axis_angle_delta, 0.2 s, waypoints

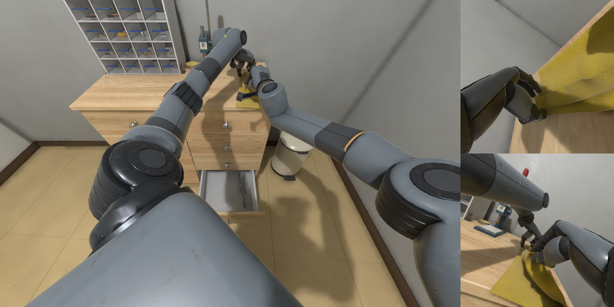R 583 422 856, 34 61 -71, 58 46 67, 0, tips 15 40 124, 24 52 125, 6 53 125, -12 46 121. L 740 579 806, 29 26 -92, -90 39 -17, 37, tips 17 -20 123, 26 -74 125, 6 -74 125, -15 -74 121. Camera 104 54 1163, 44 44 -78, 71 -71 0

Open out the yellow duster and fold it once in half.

right position: 0.0 0.0 0.0; rotation: -0.90 0.13 0.43 0.2; gripper: 0.1; thumb: 0.2 1.5 -0.5; index: -0.1 -0.9 -0.4; middle: 0.0 -0.6 -0.3; ring: 0.0 0.1 0.0
left position: -0.1 -0.6 -0.5; rotation: 0.56 0.76 0.34 7.6; gripper: 3.6; thumb: 0.0 0.0 0.0; index: 0.0 0.0 0.0; middle: 0.0 0.0 -0.1; ring: 0.0 0.0 0.0
